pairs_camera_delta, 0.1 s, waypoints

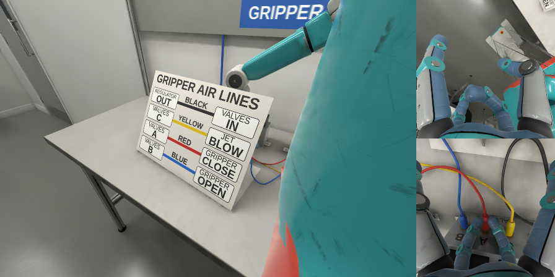R 137 -11 636, 20 83 52, -22 -48 85, 95, tips 0 -95 109, 95 0 109, 0 14 125, -14 0 125. L -311 -184 -60, 0 82 58, 54 -49 68, 50, tips 0 32 123, 73 0 123, 0 -32 123, 17 0 79. Base. Head -57 35. Camera 414, 0 -81 -58

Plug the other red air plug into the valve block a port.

R: position x=+0 y=+0 z=+0 grip=+6 thumb thumb_x=+0 thumb_y=-1 thumb_z=-1 index index_x=+0 index_y=+0 index_z=+1 middle middle_x=+0 middle_y=+6 middle_z=+0 ring ring_x=-6 ring_y=+0 ring_z=+0 | L: position x=+1 y=+0 z=-1 rotation rx=+0.0 ry=-0.2 rz=+0.0 grip=+1 thumb thumb_x=+0 thumb_y=+0 thumb_z=+0 middle middle_x=+0 middle_y=+0 middle_z=+0 ring ring_x=+0 ring_y=+0 ring_z=+0 | base forward=+0 left=+0 turn_left=+0.0 | head pan=+0.4 tilt=+0.0
